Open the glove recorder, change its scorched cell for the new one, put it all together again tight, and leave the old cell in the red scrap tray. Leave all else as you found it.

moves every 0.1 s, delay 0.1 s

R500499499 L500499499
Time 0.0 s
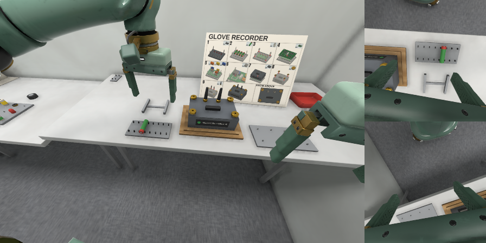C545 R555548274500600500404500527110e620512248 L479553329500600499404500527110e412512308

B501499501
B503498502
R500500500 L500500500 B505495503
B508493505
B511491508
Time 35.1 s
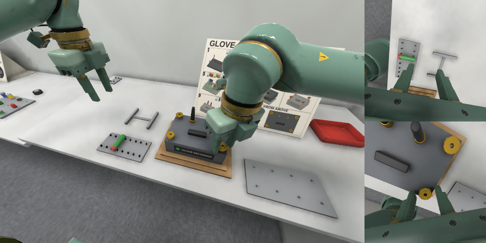C545 R527570297500600499596500529038e595523274 L439551331499600500527500596045e383520292

hold
R500499499
hold
hold
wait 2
R500499499500500500496
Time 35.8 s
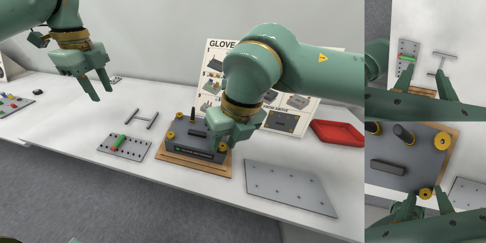C545 R527570297500600499597500523038e594524274 L439551331499600500527500596045e383520292

hold
R500500500500500500496
hold
R500500499500500500496
R500499499
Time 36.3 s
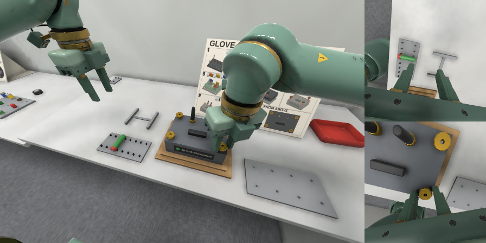C545 R527570297500600499597500523026e594524274 L439551331499600500527500596045e383520292

R500499499501500500496
hold
R500499499500500500496
hold
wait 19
R500499499500492500500
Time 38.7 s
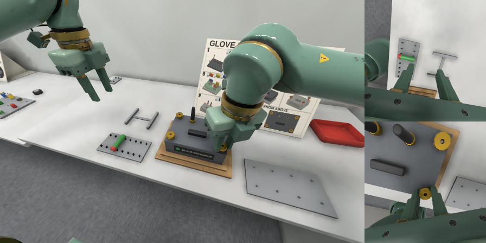C545 R527570297500600500597500523023e595524274 L439551331499600500527500596045e383520292

R500499499500476500500
R500499500500465500500
R500499500500462500500
R501499500500462500500
R501499500500461500500
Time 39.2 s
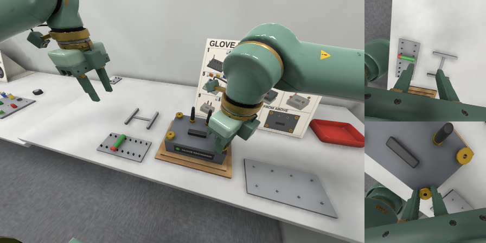C545 R527570297500600500567500575023e595520273 L439551331499600500527500596045e383520292

R500499499500461500500
R500499499500461500500
R500499499500461500500
R500499499500462500500
R500499499500462500500
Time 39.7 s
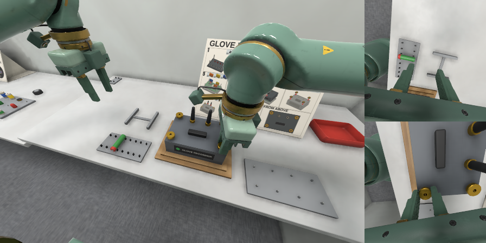C545 R527570297501600500505500600023e595516272 L439551331499600500527500596045e383520292

R500499499500461500500
R500499499500461500500
R500499499500461500500
R500499500500461500500
R500499500500461500500
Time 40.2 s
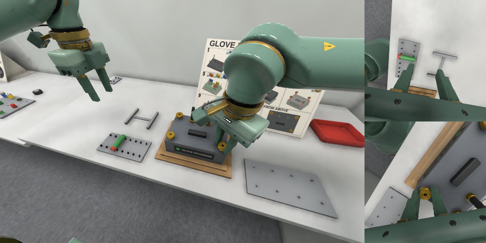C545 R527570297500600500436500577023e594513271 L439551331499600500527500596045e383520292

R500499500500462500500
R500499500501462500500
R500499500501461500500
R499499500500461500500
R499499500500461500500
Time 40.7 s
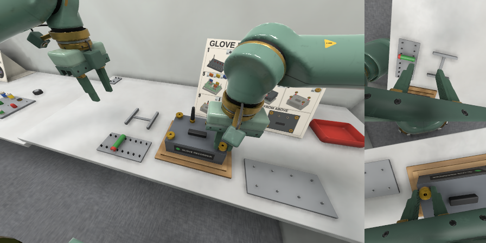C545 R526570298500600501401500513023e594510271 L439551331499600500527500596045e383520292

R500499500500469500500
R500499499500485500500
R500499499500496500500
hold
hold
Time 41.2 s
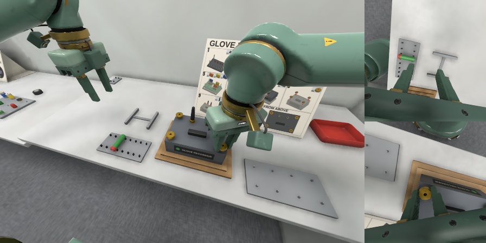C545 R526570297500600501403500477023e594509270 L439551331499600500527500596045e383520292

hold
hold
R500498499
hold
R500499499
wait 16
R500499499500500500515
hold
hold
hold
hold
hold
hold
hold
hold
hold
hold
R500500500500504500500
R500500500500515500500
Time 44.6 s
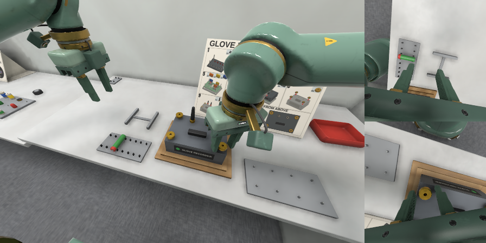C545 R526570297500600501403500477038e594509270 L439551331499600500527500596045e383520292

R500499499500526500500
R500499499500530500500
R500500499500530500500
R499500500500530500500
R499500500500530500500
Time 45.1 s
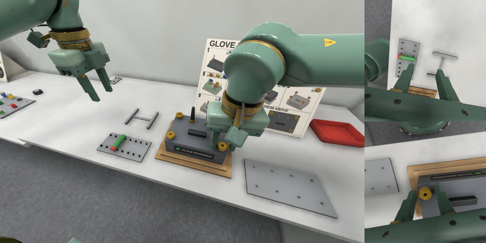C545 R526570297500600500402500522038e594510270 L439551331499600500527500596045e383520292

R500499499501530500500
R501499499501530500500
R500499499500530500500
R500500499500530500500
R500500499500530500500
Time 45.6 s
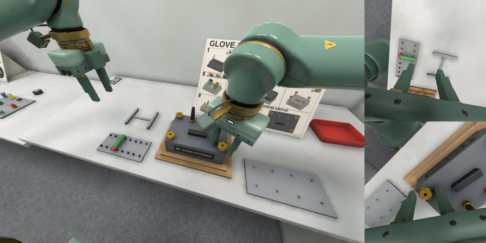C545 R527570297501600501430500572038e594512271 L439551331499600500527500596045e383520292

R500500499500530500500
R500499499500530500500
R500499500500530500500
R500499500500529500500
R500500499500529500500
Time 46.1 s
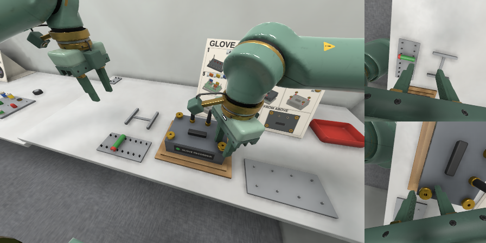C545 R527570297501600500487500599038e594514272 L439551331499600500527500596045e383520292

R499500499501530500500
R500500499501530500500
R500499499500530500500
R500499500500530500500
R500500500500530500500
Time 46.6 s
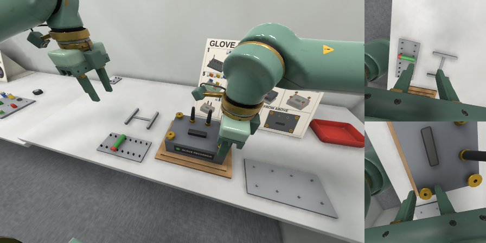C545 R527570297501600500538500592038e594516272 L439551331499600500527500596045e383520292

R500500499500530500500
R500499499500530500500
R500499499500530500500
R500500499500530500500
R500500500500530500500
